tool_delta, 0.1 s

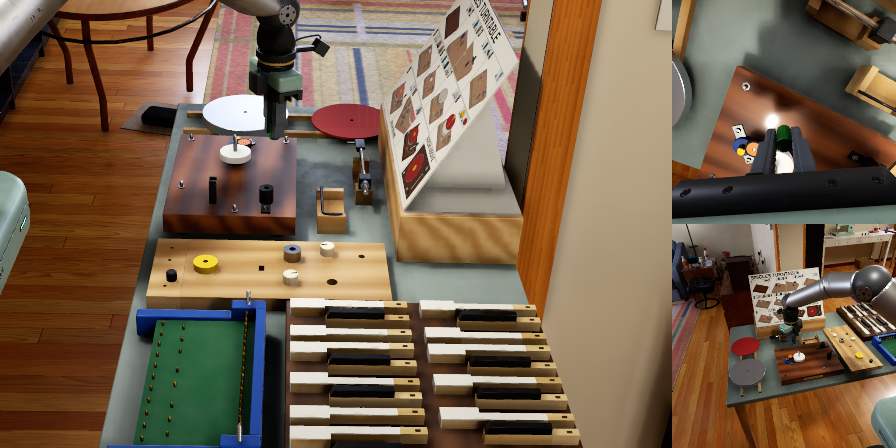R -74 803 1671, -1 100 -1, 54 0 -84, 17. Base. Camera 1673, 2 51 86, 100 -5 0

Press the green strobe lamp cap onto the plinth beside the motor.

R537466506500501500483 B500500500
